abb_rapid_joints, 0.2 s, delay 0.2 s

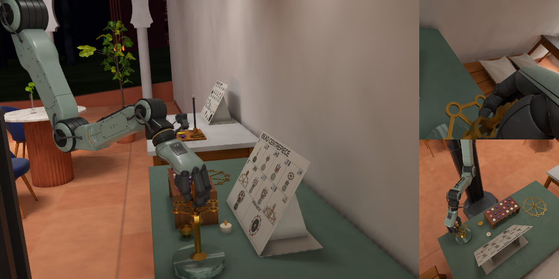R joints 43 18 94 -9 -75 20, 527 -433 196, 7 1 -100, 47 -88 2, 25, tips 19 32 149, 32 78 150, 8 75 148, -13 51 67. Torso joints 730. Camera 400 -1418 594, 17 96 -23, 98 -19 -5
MoveAbsJ [43.3,17.6,94.3,-8.9,-74.6,19.6], vmax, fine, tool0;
g_MoveTo 25.0;
Set_thumb [19.4,32.3,148.6];
Set_index [31.6,77.5,149.7];
Set_middle [8.2,75.1,148.1];
Set_ring [-13.4,51.3,67.5];
Set_torso [730.4];

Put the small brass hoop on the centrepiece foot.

MoveAbsJ [43.2,17.4,93.9,-9.0,-74.0,19.8], vmax, fine, tool0;
g_MoveTo 10.0;
Set_thumb [21.7,48.8,144.4];
Set_index [29.5,67.8,146.9];
Set_middle [7.9,68.5,145.5];
Set_ring [-13.3,50.5,68.0];
